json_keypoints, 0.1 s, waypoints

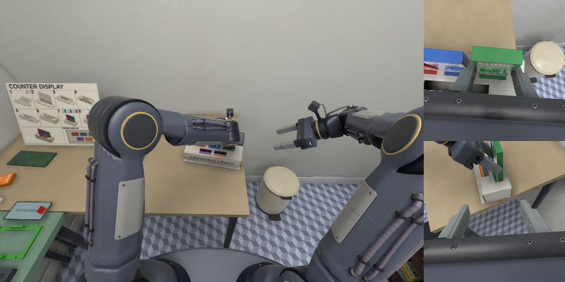R 505 -234 998, 26 74 -62, 94 -34 -1, 76. L 572 -60 913, 61 -10 -79, -16 -99 0, 52. Base. Head 2 47. Camera 53 1 1467, 68 2 -73, 3 -100 0
{"right": {"points": [474.3, -322.6, 1072.7, 460.2, -217.8, 998.3, 550.7, -250.6, 997.2]}, "left": {"points": [499.5, -47.8, 1007.3, 566.8, -95.1, 912.7, 578.0, -23.9, 912.6]}, "base": [0.0, 0.0, 0.000], "head": [0.030, 0.822]}

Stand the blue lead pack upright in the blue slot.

{"left": {"points": [499.5, -48.6, 997.4, 567.2, -93.0, 902.8, 577.6, -27.5, 902.8]}, "base": [0.1, -0.2, -0.001], "head": [0.041, 0.821]}
